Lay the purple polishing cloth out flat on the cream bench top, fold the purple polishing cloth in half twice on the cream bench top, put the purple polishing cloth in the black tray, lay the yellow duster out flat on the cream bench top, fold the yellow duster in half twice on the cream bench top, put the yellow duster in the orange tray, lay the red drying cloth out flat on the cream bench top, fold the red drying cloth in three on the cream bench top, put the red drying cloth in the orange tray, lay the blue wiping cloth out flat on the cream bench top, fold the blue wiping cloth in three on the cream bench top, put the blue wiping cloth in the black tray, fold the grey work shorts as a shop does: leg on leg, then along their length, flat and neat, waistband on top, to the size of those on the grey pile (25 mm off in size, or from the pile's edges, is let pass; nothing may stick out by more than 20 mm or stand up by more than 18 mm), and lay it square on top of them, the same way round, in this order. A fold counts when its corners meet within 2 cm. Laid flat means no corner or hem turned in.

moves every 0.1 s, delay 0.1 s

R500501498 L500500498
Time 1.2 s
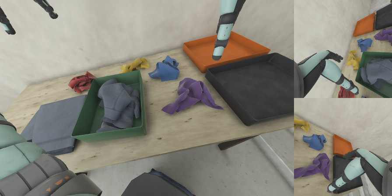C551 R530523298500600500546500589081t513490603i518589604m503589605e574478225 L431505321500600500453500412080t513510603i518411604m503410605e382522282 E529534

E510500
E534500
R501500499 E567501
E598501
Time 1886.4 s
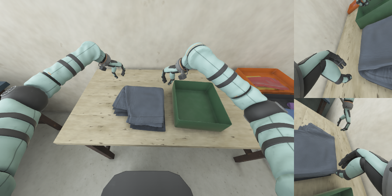C550 R527587351501600500429500570013t512526604i517552606m504553606e596570291 L457595375500600500425500434028t513481604i518441605m503441605e408559295 E500540

L500519505
L499519505
L499519505
L500518504
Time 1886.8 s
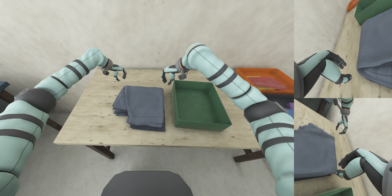C550 R527587351501600500429500570013t512526604i517552606m504553605e596570291 L457604378500600499425500434028t513481604i518441605m503441605e412563296 E500540

L501514503
L500509502
L500505500501499500500
hold
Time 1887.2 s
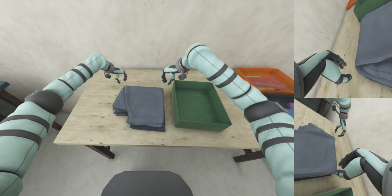C550 R527587351501600500429500570013t512526604i517552606m504553605e596570291 L457610380500600500425500434028t513481604i518441605m503441605e415565297 E500540

hold
hold
L500502499
L500503499
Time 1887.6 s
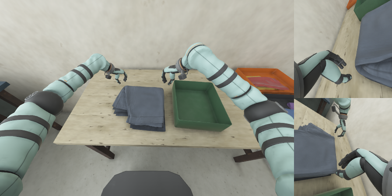C550 R527587351501600500429500570013t512526604i517552606m504553606e596570291 L457610380500600500426500433028t513481604i518441605m503441605e415566297 E500540

L500504498
L499505498
L499506498
L499506499
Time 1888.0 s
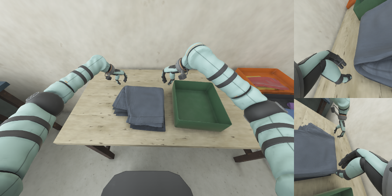C550 R527587351501600500429500570013t512526604i517552606m504553606e596570291 L457612380500600500426500433028t513481604i518441605m503441605e415567297 E500540

L500506499
L500505498
L500506498
L500506499
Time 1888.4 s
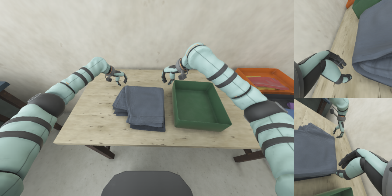C550 R527587351501600500429500570013t512526604i517552606m504553605e596570291 L456615379500600500426500433028t513481604i517441605m503441605e415568296 E500540

L500506499
L500506499
L500506499
L500505498
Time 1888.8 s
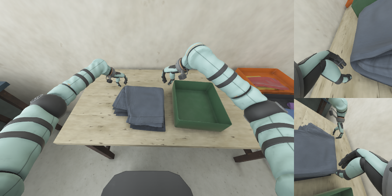C550 R527587351501600500429500570013t512526604i517552606m504553605e596570291 L456617380500600500426500433028t513481604i518441605m503441605e416569296 E500540

L500505498
L500506499
L500506499
L500505499
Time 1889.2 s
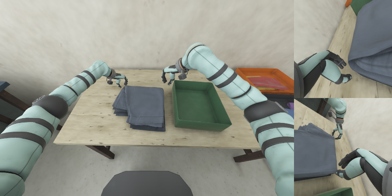C550 R527587351501600500429500570013t512526604i517552606m504553605e596570291 L456620380500600500426500433028t513481604i517441605m503441605e417570296 E500540

L500504499
L500503499
hold
hold
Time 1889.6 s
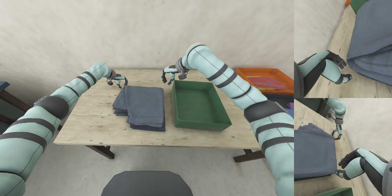C550 R527587351501600500429500570013t512526604i517552606m504553605e596570291 L456621380500600500426500433028t513481604i518441605m503441605e417571296 E500540

hold
L500501498
L501501498
L502500497501501500500
L503500496
L502501495500500500500
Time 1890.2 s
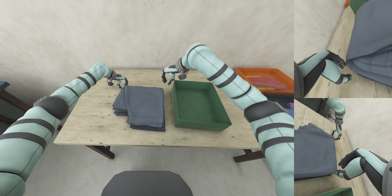C550 R527587351501600500429500570013t512526604i517552606m504553605e596570291 L457621379500600501425501434028t513481604i518441605m503441605e417571296 E500540

L503501495
L503500496
L503500496
L504500495
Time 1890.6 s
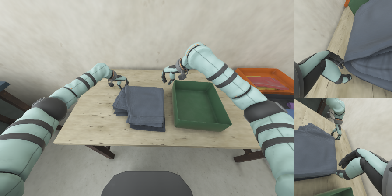C550 R527587351501600500429500570013t512526604i517552606m504553605e596570291 L458621378500600501425501434028t512481604i518441605m503441605e415572295 E500540

L504500495
L504500495
L504500495t504500501
L504500495t505500501
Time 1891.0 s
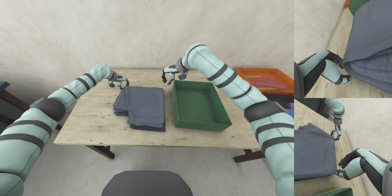C550 R527587351501600500429501570013t512526604i517552606m504553606e596570291 L460621376500600501425501434028t510482604i517441605m503441605e414572294 E500540

L503501494
L502501494t505499500
L502501494t506499500
L502501495t506499500
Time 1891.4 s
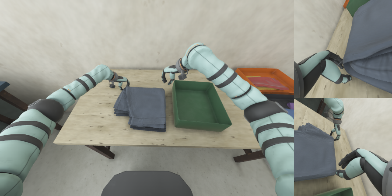C550 R527587351501600500429500570013t512526604i517552606m504553605e596570291 L460621374500600501425501434028t511482605i517441605m503441605e413572294 E500540

L502501496t506499500
L502501497
hold
Lt505499500
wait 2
L500500499
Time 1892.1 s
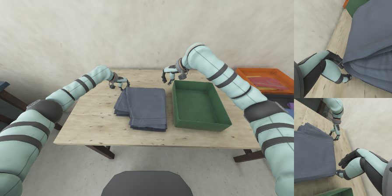C550 R527587351501600500429501570013t512526604i517552606m504553605e596570291 L461622374500600501425501434028t512481605i517441605m503441605e412573293 E500540

L499500501
L498499504
L496499505
L495498505
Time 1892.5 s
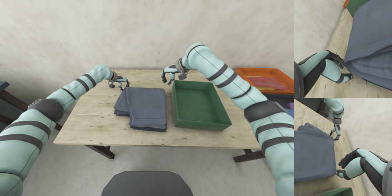C550 R527587351501600500429500570013t512526604i517552606m504553605e596570291 L460621375500600501425501434028t516481605i518441605m503441605e413572294 E500540

L494497505t497500500
L495494504t496500500
L497490503
L498486502
